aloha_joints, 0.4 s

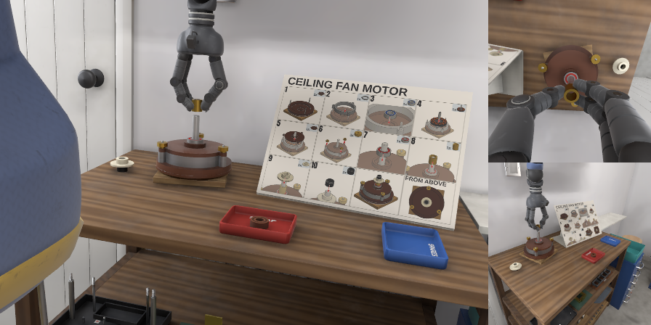R joints 116 12 -124 86 -64 27 70, 855 -10 188, 0 0 -100, -5 100 0, 12, tips 0 -18 176, 15 15 177, -15 17 178. Torso joints 680. Base. Camera -189 -428 350, 93 26 -26, 29 -96 7
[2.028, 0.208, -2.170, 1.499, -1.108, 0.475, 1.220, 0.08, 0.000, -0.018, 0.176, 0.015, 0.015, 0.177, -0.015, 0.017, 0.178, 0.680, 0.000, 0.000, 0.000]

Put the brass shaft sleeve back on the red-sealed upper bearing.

[2.022, 0.210, -2.170, 1.502, -1.106, 0.467, 1.224, 0.00, 0.000, -0.006, 0.171, 0.015, 0.006, 0.174, -0.015, 0.005, 0.174, 0.680, 0.000, 0.000, 0.000]
